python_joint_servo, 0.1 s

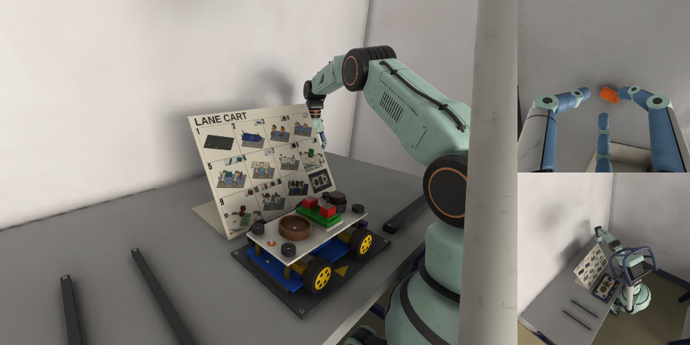R joints 30 46 52 6 72 161, 552 -319 46, 0 0 -100, -98 22 0, 46, tips 0 -31 146, 27 16 146, -27 15 146. Torso joints 165. Base. Camera -90 510 360, 71 -60 -37, -65 -76 0
arm.servo_j([0.520, 0.807, 0.911, 0.103, 1.262, 2.816])
arm.gripper.move(0.046)
arm.move_thumb(0.000, -0.031, 0.146)
arm.move_index(0.027, 0.016, 0.146)
arm.move_middle(-0.027, 0.015, 0.146)
torso.move(0.165)
base.move(0.000, 0.000, 0.000)

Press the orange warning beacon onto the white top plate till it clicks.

arm.servo_j([0.517, 0.822, 0.945, 0.104, 1.210, 2.807])
